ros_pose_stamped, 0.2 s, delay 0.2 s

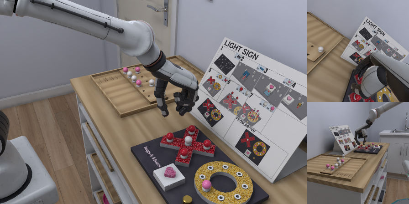R 573 -167 108, -4 0 -100, 96 -27 -4, 31, tips 21 40 177, 33 92 178, 9 92 178, -14 57 94, -30 56 85. Base. Camera 51 -742 639, 51 67 -54, 79 -61 0
pose: {position: {x: 0.5726, y: -0.1674, z: 0.1079}, orientation: {x: -0.797, y: -0.603, z: 0.018, w: 0.013}}
gripper: {position: 0.0311}
thumb: {thumb_x: 0.0208, thumb_y: 0.0400, thumb_z: 0.1765}
index: {index_x: 0.0334, index_y: 0.0923, index_z: 0.1780}
middle: {middle_x: 0.0092, middle_y: 0.0925, middle_z: 0.1778}
ring: {ring_x: -0.0140, ring_y: 0.0569, ring_z: 0.0939}
little: {little_x: -0.0305, little_y: 0.0556, little_z: 0.0847}
base: {forward: 0.0000, left: 0.0000, turn_left: 0.000}

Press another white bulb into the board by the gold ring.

pose: {position: {x: 0.6093, y: -0.0778, z: 0.1097}, orientation: {x: -0.785, y: -0.619, z: 0.007, w: 0.009}}
gripper: {position: 0.0312}
thumb: {thumb_x: 0.0210, thumb_y: 0.0398, thumb_z: 0.1765}
index: {index_x: 0.0334, index_y: 0.0924, index_z: 0.1779}
middle: {middle_x: 0.0092, middle_y: 0.0923, middle_z: 0.1777}
ring: {ring_x: -0.0141, ring_y: 0.0568, ring_z: 0.0935}
little: {little_x: -0.0303, little_y: 0.0556, little_z: 0.0848}
